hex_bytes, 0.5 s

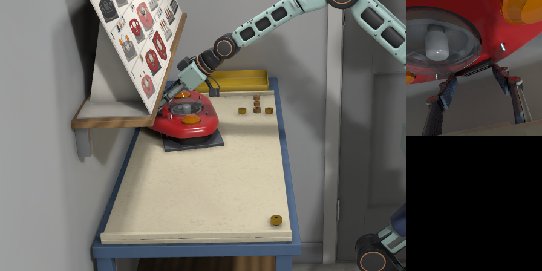R -172 708 1888, -76 63 16, -20 0 -98, 78. Base. Camera 809, -2 40 92, 100 5 0

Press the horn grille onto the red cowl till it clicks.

7BB8077C3800800800839800800800
